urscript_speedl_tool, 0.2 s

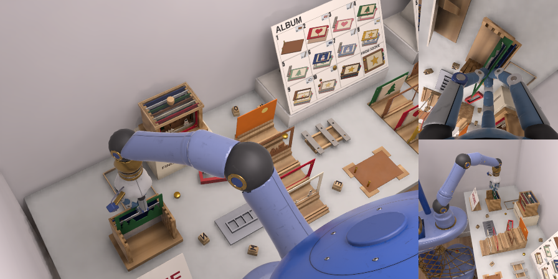R -192 1238 704, 1 100 -6, -54 5 84, 0, tips 0 -8 147, 5 4 146, -6 4 146. Base. Camera 1424, 0 80 60, 100 0 0

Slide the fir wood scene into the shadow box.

speedl(in_tool([-0.001, 0.001, 0.027, 0.00, 0.00, 0.00]), a=5)
rq_move(250)
set_thumb([0.000, 0.000, 0.000])
set_index([0.000, 0.000, 0.000])
set_middle([0.000, 0.000, 0.000])
set_base([0.000, 0.000, 0.00])
